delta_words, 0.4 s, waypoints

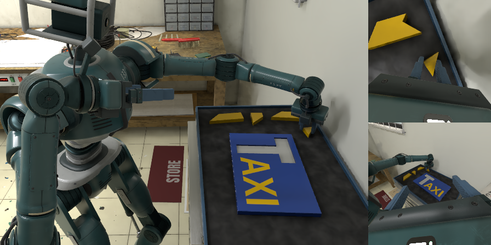R -73 311 581, 77 29 56, 63 -29 -72, 110. L 440 675 970, 22 93 29, 81 0 -59, 30. Base. Camera 695, -1 55 83, 100 1 0

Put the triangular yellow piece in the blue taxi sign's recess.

L left 18 up 41 near 10 cw 2 tipright 1 close 10
